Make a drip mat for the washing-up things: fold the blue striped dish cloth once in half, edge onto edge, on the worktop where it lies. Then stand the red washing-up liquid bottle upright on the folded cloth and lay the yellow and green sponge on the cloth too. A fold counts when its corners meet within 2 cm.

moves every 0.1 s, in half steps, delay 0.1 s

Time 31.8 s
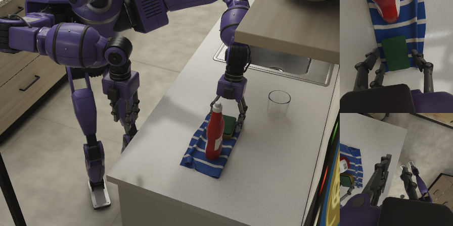C541 R466725507500600500407500537040e384662528 L553756538491597476406500534086e561672635

L504426522
L503418528
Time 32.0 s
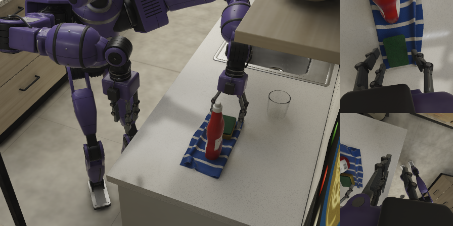C541 R466725507500600500407500537040e384662528 L554749540491597476406500534087e561671639

L493420536
L482428542
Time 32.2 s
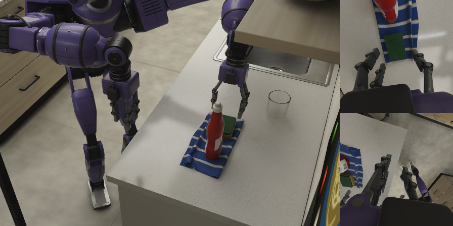C541 R466725507500600500407500537040e384662528 L554739543491597475406500534086e562670644

L471440549
L465452552
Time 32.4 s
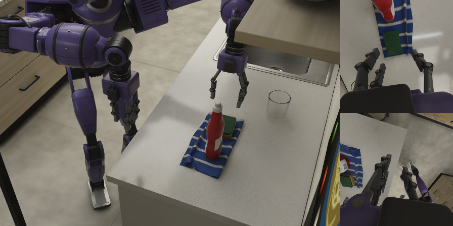C541 R466725507500600500407500537040e384662528 L551731548491596475406500534087e563671649

L470466543
L476476531
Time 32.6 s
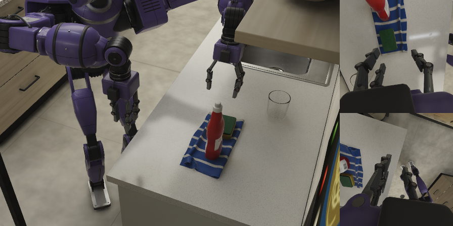C541 R466725507500600500407500537040e384662528 L548727554491596475406500534086e563672654

L485488519
L495494507
